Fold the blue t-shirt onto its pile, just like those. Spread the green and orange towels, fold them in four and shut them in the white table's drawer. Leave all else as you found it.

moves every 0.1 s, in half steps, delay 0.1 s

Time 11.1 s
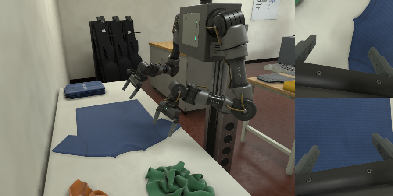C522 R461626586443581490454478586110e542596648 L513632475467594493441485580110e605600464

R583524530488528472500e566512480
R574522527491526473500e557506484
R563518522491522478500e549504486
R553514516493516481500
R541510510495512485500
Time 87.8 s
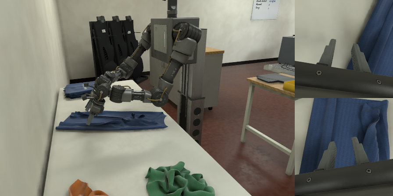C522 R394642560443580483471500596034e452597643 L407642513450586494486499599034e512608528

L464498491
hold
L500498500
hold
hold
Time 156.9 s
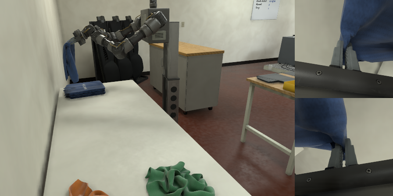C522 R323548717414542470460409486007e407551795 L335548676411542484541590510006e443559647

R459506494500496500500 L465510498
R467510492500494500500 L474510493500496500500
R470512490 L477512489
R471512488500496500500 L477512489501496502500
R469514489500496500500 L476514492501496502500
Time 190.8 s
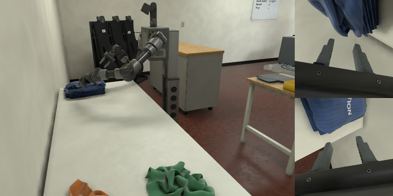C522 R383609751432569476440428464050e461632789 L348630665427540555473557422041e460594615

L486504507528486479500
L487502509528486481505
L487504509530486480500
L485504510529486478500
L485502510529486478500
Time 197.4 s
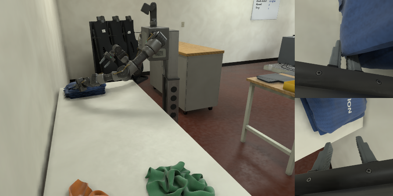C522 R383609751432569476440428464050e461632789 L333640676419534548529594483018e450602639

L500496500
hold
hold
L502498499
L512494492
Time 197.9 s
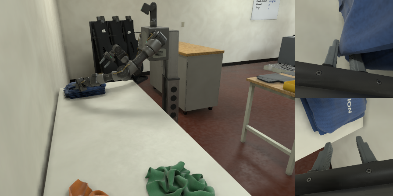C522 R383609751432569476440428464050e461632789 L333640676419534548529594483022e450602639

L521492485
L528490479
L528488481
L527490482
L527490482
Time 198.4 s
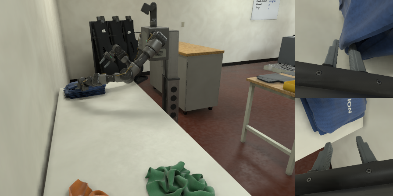C522 R383609750432569476440428464050e461632789 L339637672419534548529594483022e456605634

L526488480
L526488480500500500504e527512482
L526492480
L527488482498500501511
L537474485489504501500
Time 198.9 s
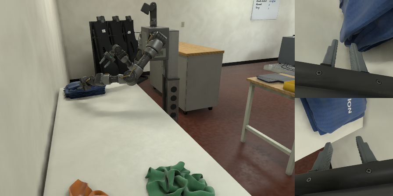C522 R383609751432569476440428464050e461632789 L346635667419534547530594483032e463608628

L551456490479506502507
L558448491474508502500
L559446492472508503506
L555444492472510503500
L551444494471510501507
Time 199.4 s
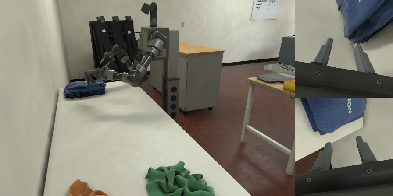C522 R383609750432569476440428464050e461632789 L359623664421542544526589462046e472607616

L552444492471508501500
L554444491472508503507
L555444490472508503500
L549448491474508502500
L531468495484506499500
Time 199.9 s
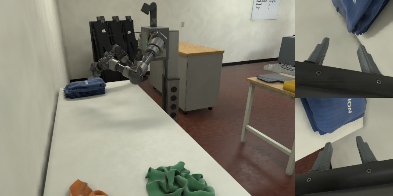C522 R383609751432569476440428464050e461632789 L373608662422551537521577439060e475597604

L511488499
hold
hold
hold
hold
hold
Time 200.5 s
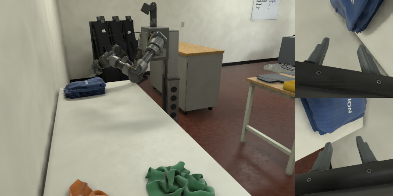C522 R383609751432569476440428464050e461632789 L376605662423553536520574436060e475593601

L499498503
hold
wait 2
R500496500 L500496500
R500488500e499488498 L500488500e501490502
R500474500e500474500 L500474500e501476502
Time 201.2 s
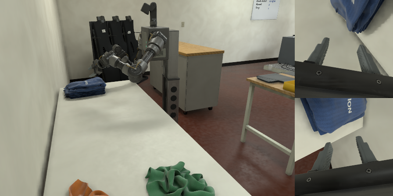C522 R383609751432569476440428464050e461632789 L376605662423553536520574436060e474593601

R500460500e500462500 L501460502e501464502
R503450501e494456496 L503450501e497454499
R501448502e493454495 L500448500e496452497
R500454500e496456497 L499454498e499454498
R499458498e500456500 L500458500e500458500
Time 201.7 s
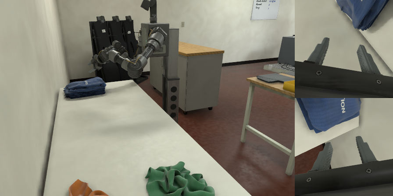C522 R383599751432569476440428464050e460623788 L376594662423553536520574436060e474583601

R500458500e500458500 L500458500e500458500
R501456502e500458500 L500456500e500458500
R500458500e500458500 L500458500e500458500
R500460500e500458500 L500460500e500460500
R500460500e501460502 L500460500e500460500
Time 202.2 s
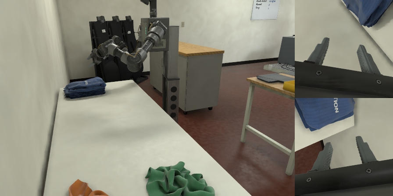C522 R383587751432569476440428464050e460612788 L376583662423553536520574436060e474572601

R500460500e501460502 L500460500e500460500
R500460500e500458500 L501458502e500458500
R500458500e500458500 L501458502e500458500
R500462500e504458503 L500462500e503462501
R500474500e510464506 L500474500e506470504
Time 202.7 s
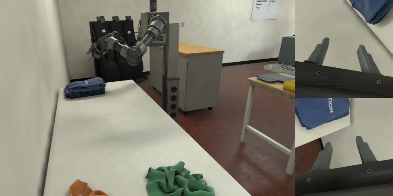C522 R383576751432569476440429464050e460601788 L376572662423553536520574436060e474561601

R501488502e509480504 Le505484502
Re503496501
hold
hold
hold
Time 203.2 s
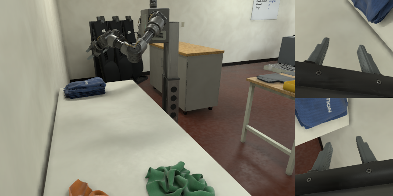C522 R383573751432569476440429464050e461596789 L376569662423553536520574436060e474557602

hold
B500500503
B499500508
B498500515
B497500521
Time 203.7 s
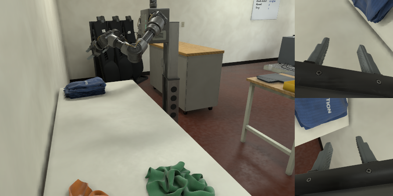C522 R383573750432569475440428463050e461596788 L377569661423553536521574436060e476557601

R503498496 L503498496 B497500527
B496500533
B495500539
R500500500 B495500544
L503498501 B494500550
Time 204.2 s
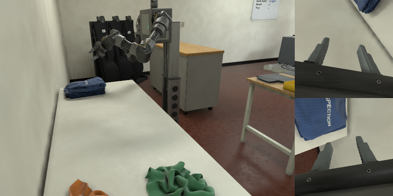C522 R384573734435569468445428457050e457596782 L388569645420553527528574438060e493557597

B493500555
R502498499 B493500559
R502498499 L502500499 B493500563
L502500499 B492499568
R500500500500498500500 B491499572
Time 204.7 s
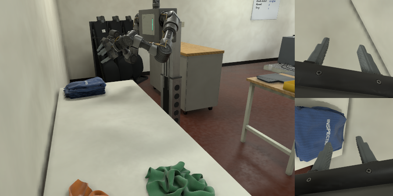C522 R391573706443569455455428446050e452596768 L413569620416553510540574446060e526557595

B491499575
B490499577
B490499579
B490499581
B490499583
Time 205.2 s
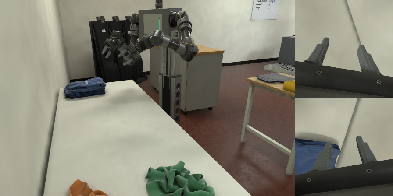C522 R410573672459569441473429436050e451596749 L456569596416553485554574459060e571557604

R502500499 L500500500 B490499584
B490499585
B490499584
B489499585
B490499583
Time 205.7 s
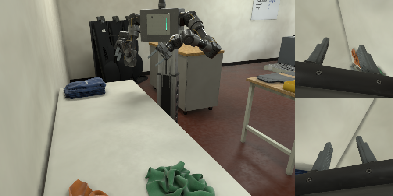C522 R441573641480569431494429430050e456596728 L509569584425553460564574479060e616557628

B490499583
B490499581
B490499578
B491499576
B492499573
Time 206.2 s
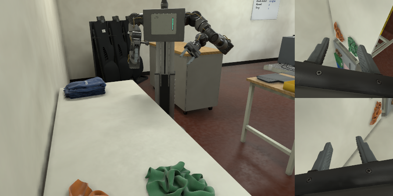C522 R479573623502569428516429432050e467596710 L561569589441553439568574499060e649557664

R496500502 B492499569
B492499565
B493499560
L498498501 B493499556
B494499553
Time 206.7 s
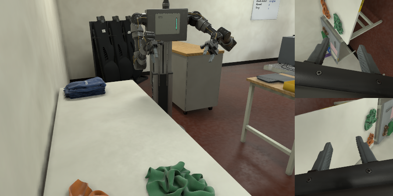C522 R513573618520569431533429438050e480596698 L602569606459553426566574516060e667557700

L497500499 B495499546
B495499542
R497500499 B495499536
B496499530
L497498499 B498499524
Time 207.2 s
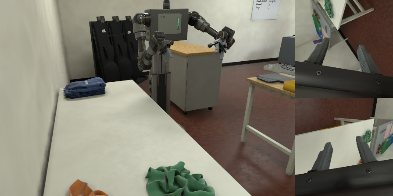C522 R537573619532569435543429445050e490596693 L626569622472553420562574527060e674557727

B498499517
R498500496500502500500 L498500496 B499499511
B500499505
R497500499 L497500499 B502500502
B506500501
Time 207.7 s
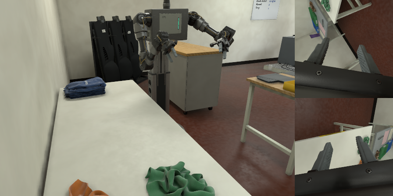C522 R544573620535569437546428447050e493596690 L633569628477553418560574531060e675557735

B512500501
B518500501
B524500503
B529500504
B534500504
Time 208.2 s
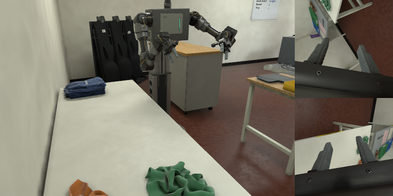C522 R546573613535569436545428447050e495596684 L634569621477553418560574530060e678557727

B539500504
B544500504
B547500504
B552500503
B556501503
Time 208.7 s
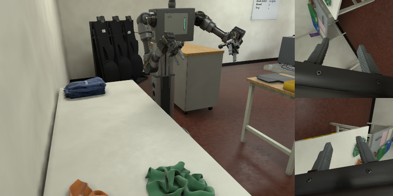C522 R554573593535569437545428447050e503596663 L642569601477553418560574531060e686557707

B559501503
B563501502
B566501500
B569501500
B570500499
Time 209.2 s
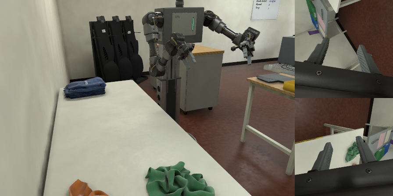C522 R567573562535569437546428447050e516596632 L655569571477553418560574531060e698557677

B571500499
B572500500
B574500500
B575500499
B574500500
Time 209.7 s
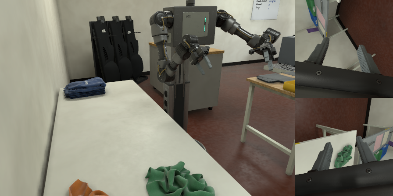C522 R581573526535569437546428447050e530596596 L670569534477553418560574531060e713557641

B573500500
B572500500
B571500500
B570500500
B567500499
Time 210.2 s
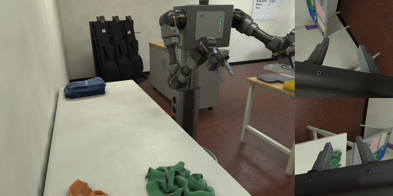C522 R596573488535569437546428447050e545596559 L685569496477553418560574531060e727557603

B564500499
B562500500
B559500500
B554500500
B551500500
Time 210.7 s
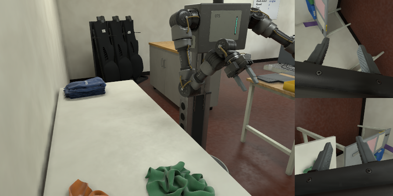C522 R609573456535569437546429447050e557596527 L697569464477553418560574531060e740557571

B547500500
B542500500
B537500500
B532500500
B528500500
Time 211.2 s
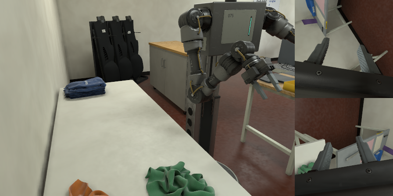C522 R618573433535569437546429447050e566596504 L706569441477553419560574531060e749557548

B522500500
B516500500
B511500499
hold
B501500497
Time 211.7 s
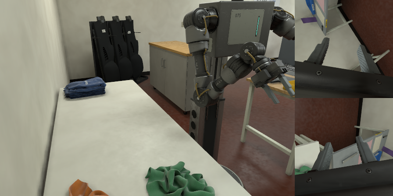C522 R622573423535569437546429447050e571596494 L710569431477553418560574531060e753557538

B500500492
B500500485
B501500478
B501500472
R496502497 L496500497 B502500465
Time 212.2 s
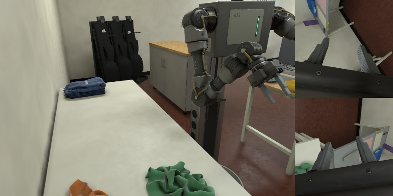C522 R616573423533569435544428445050e568596495 L705569427474553419561574528060e752557532

B502500459
L497498499 B502500454
B502500448
L497500499 B502500443
R498500501 B502500438
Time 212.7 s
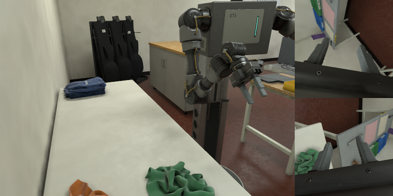C522 R594573423522569431534428439050e558596502 L682569413461553425565574518060e746557509

B503500434
B503500429
B503500427
B503500423
R498500501 B504500421
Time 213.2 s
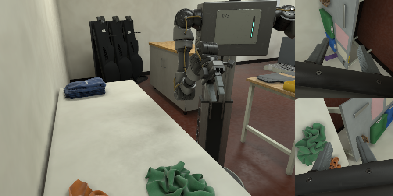C522 R559573431504569428518428432050e545596517 L642569398443553437568574501060e728557475

B504500418
L498500501 B504500417
B503500416
B503500415
R499498503 L499498503 B504500415
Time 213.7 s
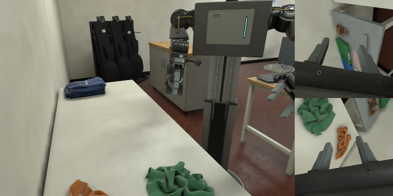C522 R522573451482569430496429430050e535596538 L591569395427553457565574481060e697557443

B504500416
B503500417
B503500419
B504500422
B504500423
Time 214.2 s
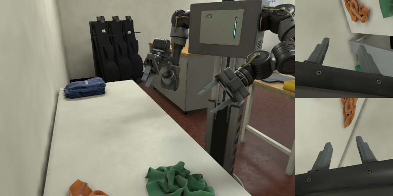C522 R492573483461569439475429435050e531596561 L541569408417553482556574461060e656557421

B503500426
R500500500 B503500431
B503500435
L504498498 B503500440
R502500499 B502500446
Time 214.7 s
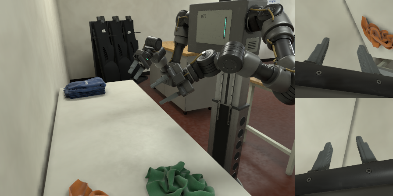C522 R476573517446569452458428444050e534596581 L502569432415553505543574448060e616557413

B502500451
B502500456
B502500463
L502500499 B502500469
R501498497 B501500475
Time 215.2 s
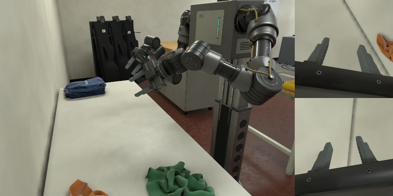C522 R470573541438569463449428452050e539596594 L481569452418553520533574441060e590557413

B501500481
B501500488
L504500498
hold
hold
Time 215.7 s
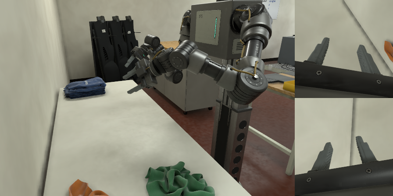C522 R469573549436569466446428456050e541596598 L475569460419553525529574439060e581557414

hold
R500500500
hold
hold
hold
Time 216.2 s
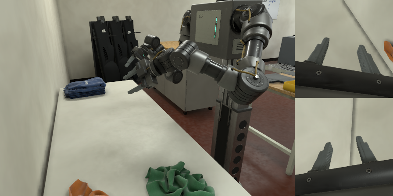C522 R469573549436569466446428456050e541596598 L475569460419553525529574439060e581557414

L522508477487498497508
L542516454474498493515
L552520444469496491500
L552520444470496490522
L552520444469496491500
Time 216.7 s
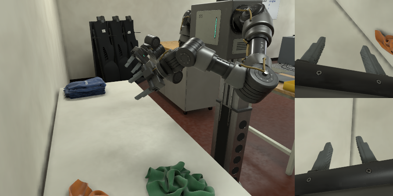C522 R469573549436569466446428456050e541596598 L482572452421559515533563430075e586554410

L550518443469496491507
L551518442469496491500
L551516442469496491508
L551518442470496490500
L551518442469496489507
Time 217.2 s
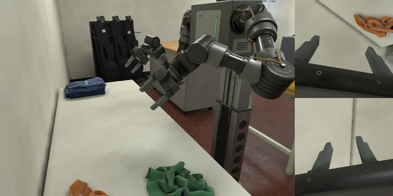C522 R469573549436569466446428456050e541596598 L497577436426567493540535416098e595548404

L552518444468498490500
L550514448471498492500
L533510468482498496500
hold
hold
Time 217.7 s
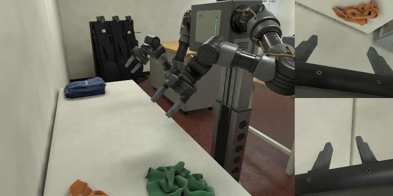C522 R469573549436569466446428456050e541596598 L509580424431568476544513411105e603543400

L498500501
L504502498499500498500
L533514490499500494500
L563528479497502490500
L582536472496502488500
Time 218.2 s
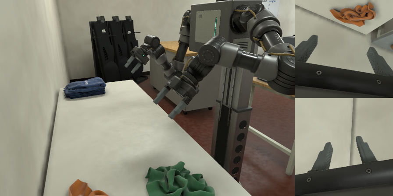C522 R469573549436569466446429456050e541596598 L513583423433570476544511411105e605543400

L583536469496502488500
L581536470496504488500
L580536468496504488500
L580536468496504488500
L576532473495502489500
